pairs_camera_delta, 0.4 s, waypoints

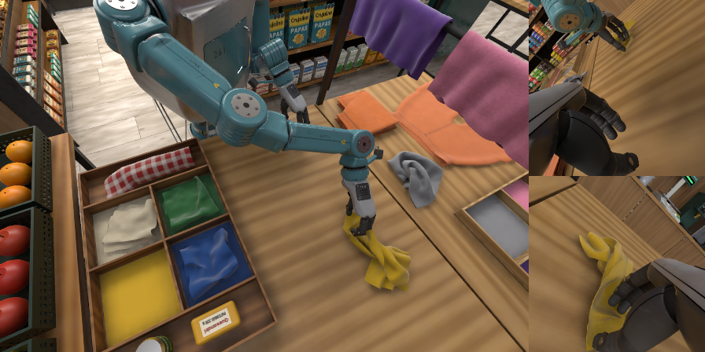R 247 124 655, -1 64 77, 18 75 -63, 38, tips 15 19 125, 21 72 125, 4 72 126. L 93 -171 794, 2 58 81, -71 -56 42, 30, tips 15 -24 124, 21 -70 125, 4 -69 125. Base. Camera 1379, 4 -53 -85

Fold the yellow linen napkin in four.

R: position x=-1 y=+2 z=+6 rotation rx=+4.7 ry=-0.7 rz=+0.8 grip=-3 thumb thumb_x=+0 thumb_y=+5 thumb_z=-1 index index_x=-1 index_y=-3 index_z=-1 middle middle_x=+0 middle_y=-3 middle_z=+0 | L: position x=+0 y=+0 z=-1 grip=+1 thumb thumb_x=+0 thumb_y=+0 thumb_z=+0 index index_x=+0 index_y=+0 index_z=+0 middle middle_x=+0 middle_y=+0 middle_z=+0 | base forward=+0 left=+0 turn_left=+0.0
